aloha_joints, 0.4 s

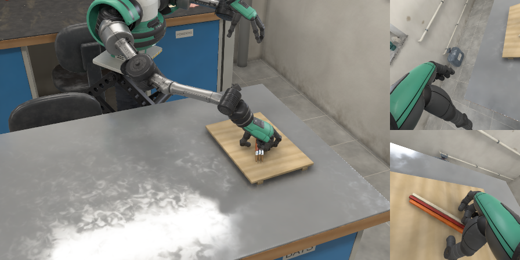R joints 77 40 -48 39 -98 64 152, 689 -385 20, -5 14 -99, 95 32 0, 36, tips 15 12 108, 15 82 107, 6 43 74, -10 40 66, -22 39 60. L joints 85 12 -52 103 42 -115 62, 501 -15 224, 0 0 -100, -100 0 0, 96, tips 15 12 123, 21 -106 124, 4 -106 125, -13 -107 122, -28 -104 102. Torso joints 224. Camera 947 -1498 861, -33 76 -57, 92 40 0
[1.481, 0.214, -0.904, 1.799, 0.725, -2.011, 1.077, 1.00, 0.015, 0.012, 0.123, 0.021, -0.106, 0.124, 0.004, -0.106, 0.125, -0.013, -0.107, 0.122, -0.028, -0.104, 0.102, 1.342, 0.691, -0.839, 0.682, -1.704, 1.117, 2.646, 0.38, 0.015, 0.012, 0.108, 0.015, 0.082, 0.107, 0.006, 0.043, 0.074, -0.010, 0.040, 0.066, -0.022, 0.039, 0.060, 0.224]

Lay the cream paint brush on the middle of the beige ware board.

[1.481, 0.214, -0.904, 1.799, 0.725, -2.012, 1.077, 1.00, 0.015, 0.012, 0.123, 0.021, -0.106, 0.124, 0.004, -0.106, 0.125, -0.013, -0.107, 0.122, -0.028, -0.104, 0.102, 1.372, 0.751, -0.841, 0.795, -1.711, 1.180, 2.728, 0.32, 0.015, 0.015, 0.107, 0.016, 0.078, 0.108, 0.006, 0.043, 0.074, -0.010, 0.040, 0.066, -0.022, 0.039, 0.060, 0.224]
